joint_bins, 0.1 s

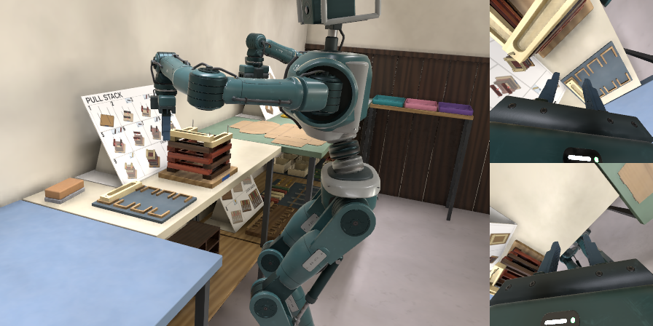R joints 114 86 -91 133 -73 105 -79, 292 -333 232, 1 -1 -100, -79 -62 0, 45. L joints 92 34 -86 92 92 -95 80, 492 141 171, 0 0 -100, -37 93 0, 45. Torso joints 364. Base. Camera 108 1356 493, 11 -95 -30, -99 -13 6

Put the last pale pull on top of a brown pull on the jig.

128 128 128 128 128 128 128 104 124 129 127 120 125 131 134 104 128 128 128 128
